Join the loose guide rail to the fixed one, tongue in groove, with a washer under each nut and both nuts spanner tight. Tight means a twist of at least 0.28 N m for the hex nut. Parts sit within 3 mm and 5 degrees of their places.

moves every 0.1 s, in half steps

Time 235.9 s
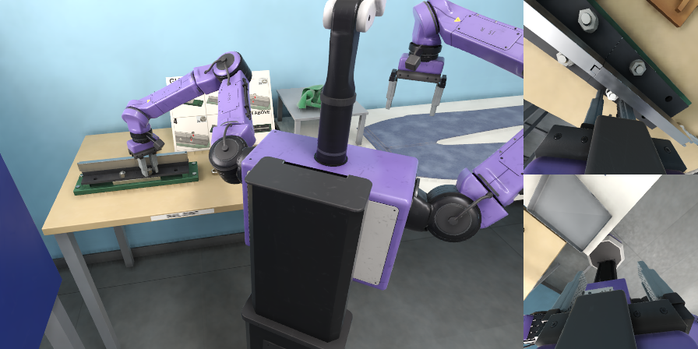C535 R593597458500600500590500457094e638564391 L403674508500600499578501563027e479585503

L496500502500534500500e499506503
L492500497501570502500
L489502496501606502500e494502501
L487502497501624502494e490498498
L486502498501624502500e488500499
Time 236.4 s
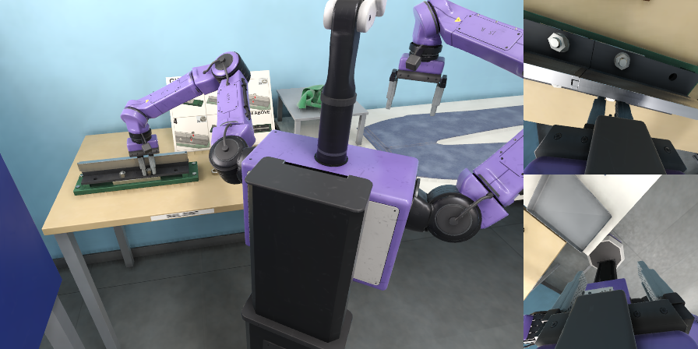C535 R593597458500600500590500457094e638564391 L402674509500600500599500515021e478585503

L486500498501612502500e488500499
L488500499501576502500
hold
hold
hold
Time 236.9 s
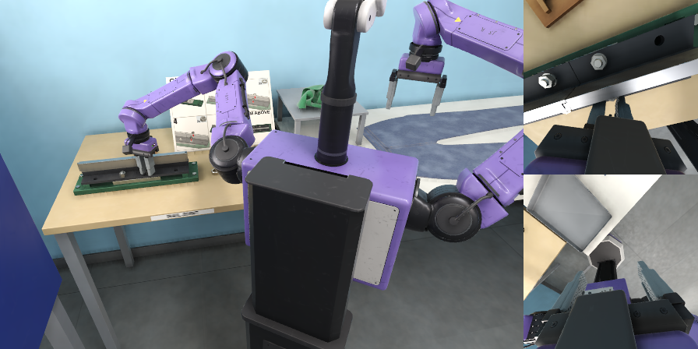C535 R593597458500600500590500457094e638564391 L400674509500600501593500464021e476585503

hold
hold
L496500497499494503515
L499500498498466501506
L502500499500434500500
L507500501500420500500e508504503
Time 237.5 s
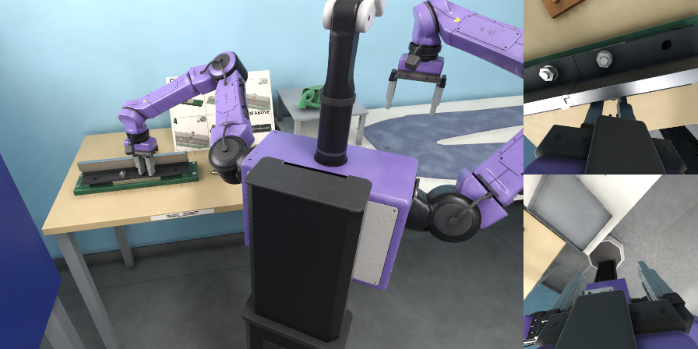C535 R593597458500600500590500457094e638564391 L400674508500600500597500474027e476585503

L507500501501424502500
L504500500500450500500
L502500499500478500488
L500500500500508500500
L493500499500534500500
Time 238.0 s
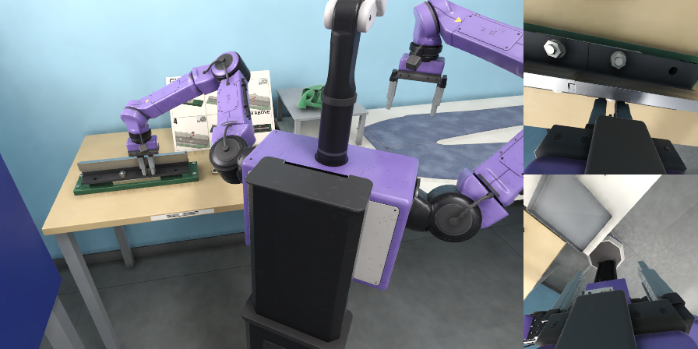C535 R593597458500600500590500457094e638564391 L401674509499600500599501513019e478585503

L491500500500568500500e494502501
L491500500500592500500e494502501
L491500500500578500500
hold
L497500499501516502500
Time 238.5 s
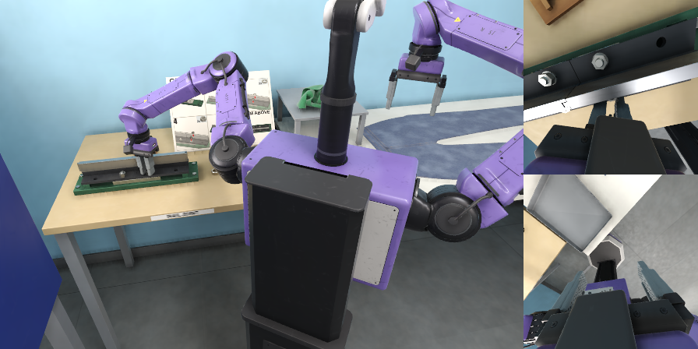C535 R593597458500600500590500457094e638564391 L400674509500600500594500466019e476585503

hold
hold
hold
hold
L497500499500496500514
L499500498500466500509
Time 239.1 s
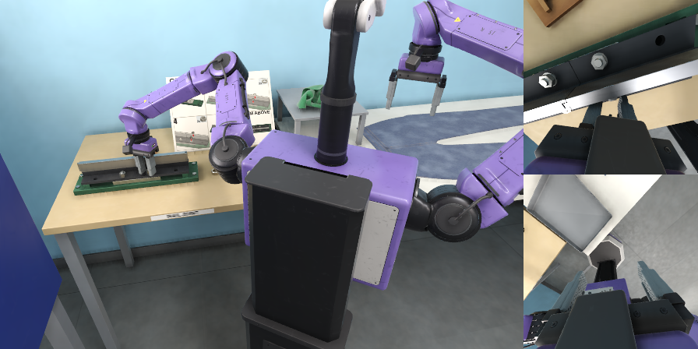C535 R593597458500600500590500457094e638564391 L400674509500600501594501465030e476585503

L502500499500430500500e505504502
L507498501500396500500
L512498501498378501500e515506503
L510498502500376500500e513506504
L508500503500390500500e511506504
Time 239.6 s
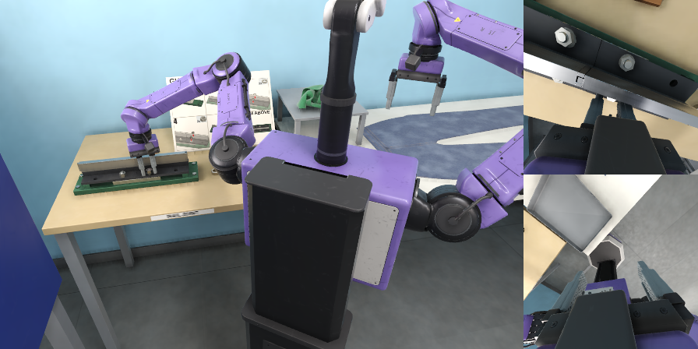C535 R593597458500600500590500457094e637564391 L402674509499600500591501542028e478586504

L504500503500426500500
L503502501500466500487
L499500498500508500500
L499500498500536500500
L495500496500552500500e496500500
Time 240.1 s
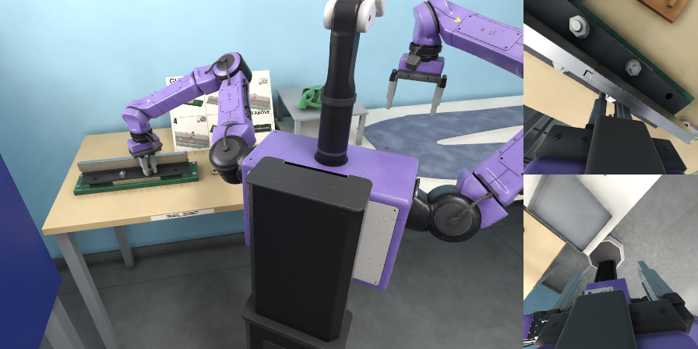C535 R593597458500600500590500457094e637564391 L402674509499600500585501552019e479586504

L495500496500556500500
L495500496500540500500
L496500497500522500500
hold
hold
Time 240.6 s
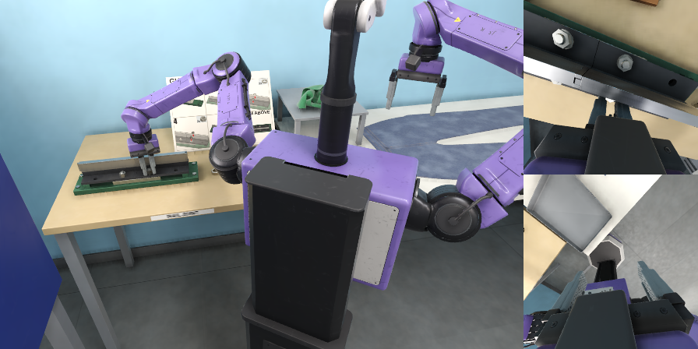C535 R593597458500600500590500457094e638564391 L402674509499600500595501532019e478585503

hold
L494500496500540500500
L491500496500578500500e491500500
L489500496500606500500e491500500
L487500497500608500500e491502500
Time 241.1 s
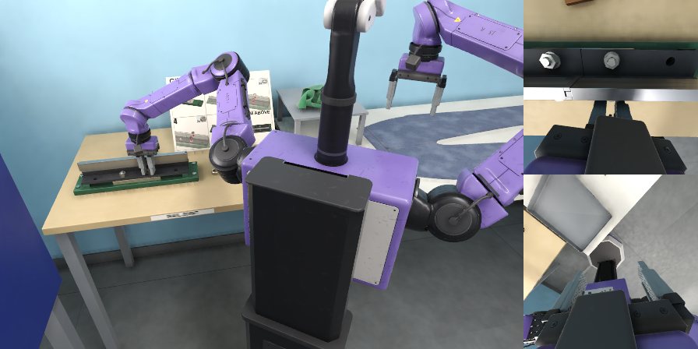C535 R593597458500600500590500457094e638564391 L401675509500600501599500490019e477585503

L490500498498578501500
L494500496498536501514
L498500496498480501509
L503500496500434500500
L507500501500396500500e511504504
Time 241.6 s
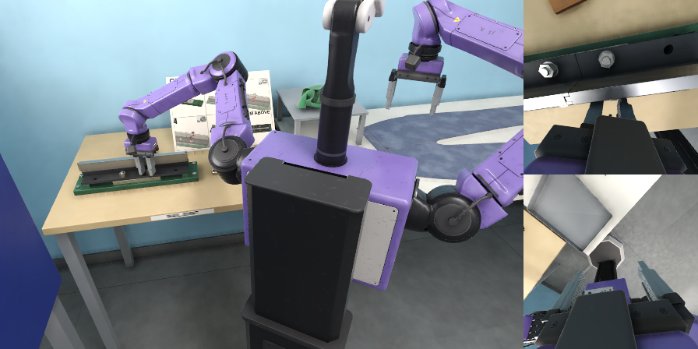C535 R593597458500600500590500457094e637564391 L400675508500600500599500488028e476585503

L510498502500378500500
L510498502500376500500e514508506
L508500503500390500500e511506504
L504502503500426500500
L501502502500466500487
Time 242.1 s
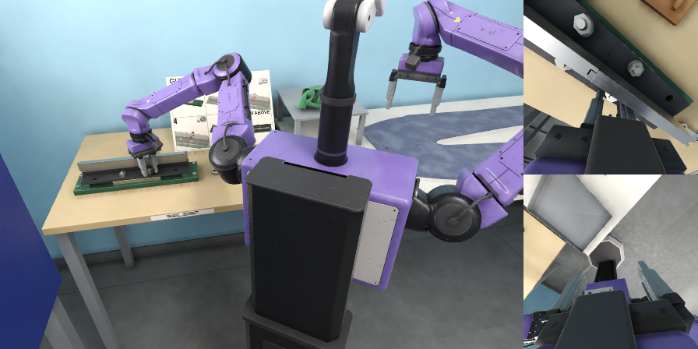C535 R593597458500600500590500457094e638564391 L402675509499600500581501559028e479586504

L500500500500508500500
L496498497500536500500
L495498494500552500500
L495498494500554500500e496500500
L495498496500540500500
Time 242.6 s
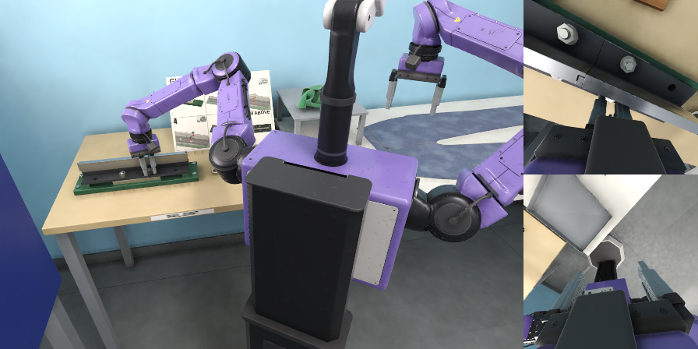C535 R593597458500600500590500457094e638564391 L402675509500600500593500537019e478585503

hold
hold
hold
hold
L495498496500538500500
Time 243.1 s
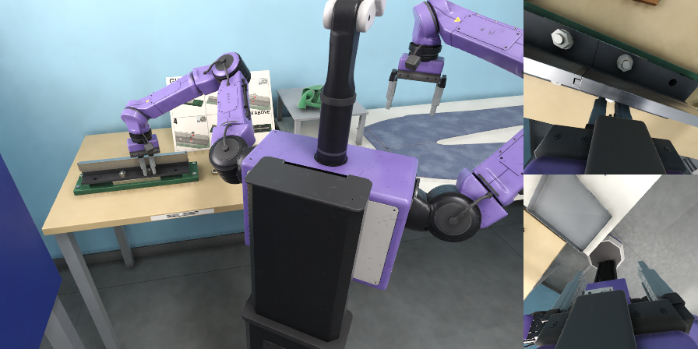C535 R593597458500600500590500457094e638564391 L402675509500600500595500532019e478586504

L493498495500578500500e495498498
L489498496501608502500e490498498
L487498497501608502500e493498499
L489498496501578502500
L494498496499536503514
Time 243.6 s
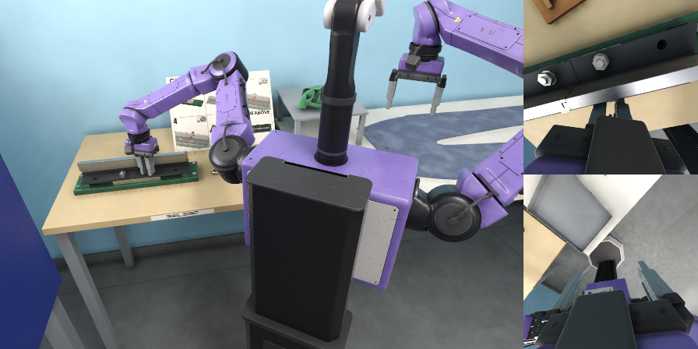C535 R593597458500600500590500457094e638564391 L400675509500600501594500467020e476585503

L496498497498480501508
L502498499500434500500e508504503
L507500501500396500500
L512500501500376500500e515506503
L511498504500376500500e513504503
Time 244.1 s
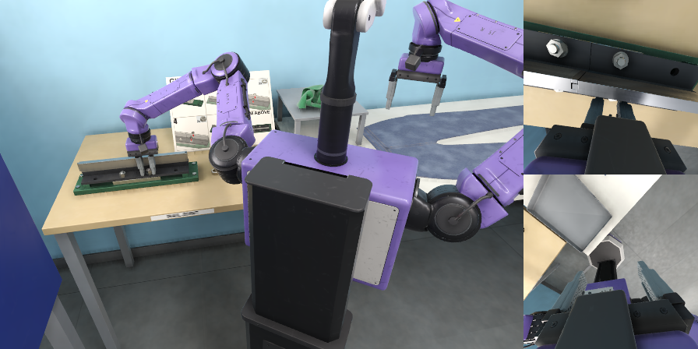C535 R593597458500600500590500457094e638564391 L401674509499600500597501526027e477585503

L508498503500390500500e513504503
L504500500500426500500
L502500499500468500488
L497500499500530500500
L491498496500582500500e493498499
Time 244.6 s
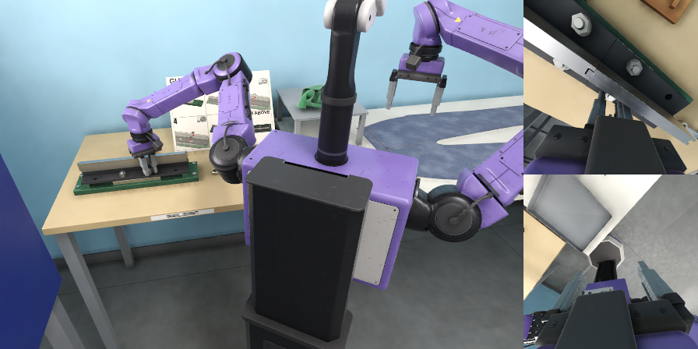C535 R593597458500600500590500457094e638564391 L403674509500600500585501553020e479586504

L489498496500616500500e490498498
L487498497500620500500e490498498
L490498498501588502500e493498499
Le496500500
L496498500
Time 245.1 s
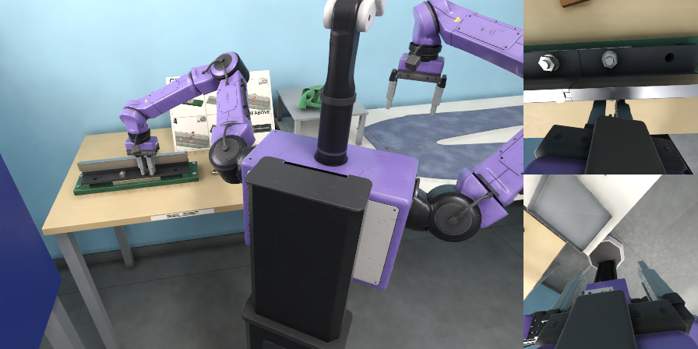C535 R593597458500600500590500457094e638564391 L401674509500600500600500492020e477585503

hold
hold
L496498500500502500514
L496498500500502500507
hold
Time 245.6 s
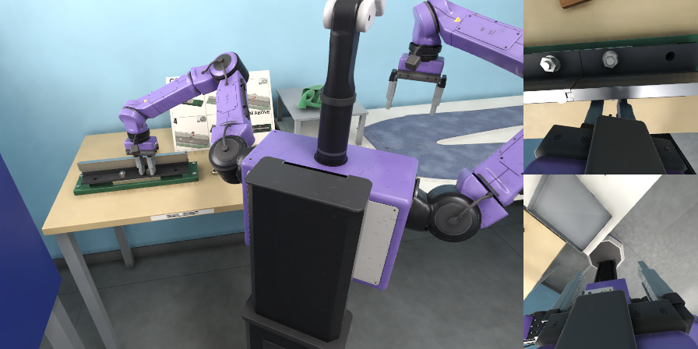C535 R593597458500600500590500457094e638564391 L400674508500600500600500491027e477585503

L500500500
L500484500
L500456500
L500446500e507464478
L500460500e492448466
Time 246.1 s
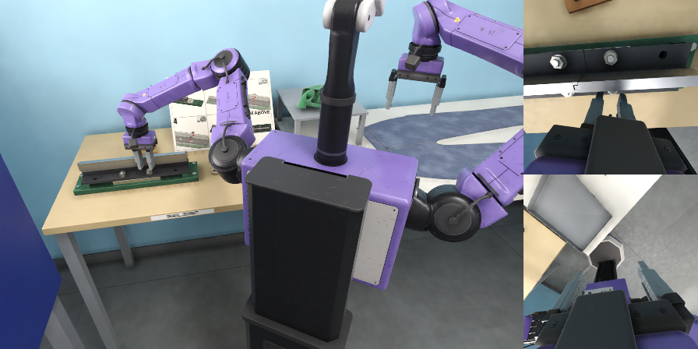C535 R593597458500600500590500457094e638564391 L400668509500600500600500490027e478582502

Le473438455
Le462434447
Le456438444
Le454444440
Le451448440
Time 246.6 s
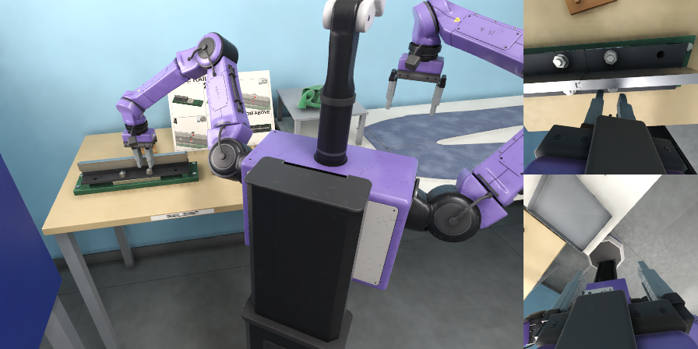C535 R593597458500600500590500457094e638564391 L400667509500600500600500490027e470569491

L503488501501498502513e463454440
L512454505500492500500e498460452
L530430510498478501500e536466466
L562432520498458501500e575476484
L591456525498438501500e597488498
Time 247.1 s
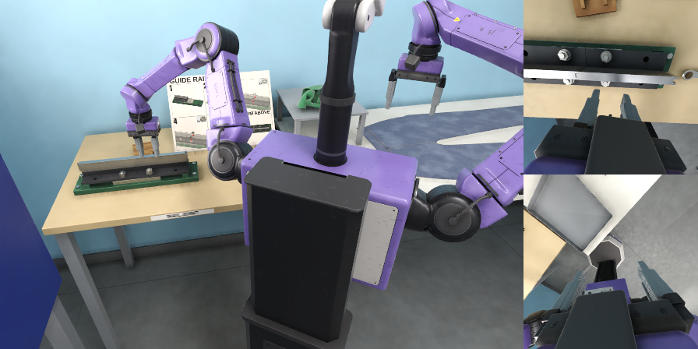C535 R593597458500600500590500457094e638564391 L407657511499600500600501506040e472561481

L613482528500426500500e609500503
L619496527499420498500e609508503
L616506529501418497500e603512499
L611510529501418497500e595518497
L611514529501420497500e590520492
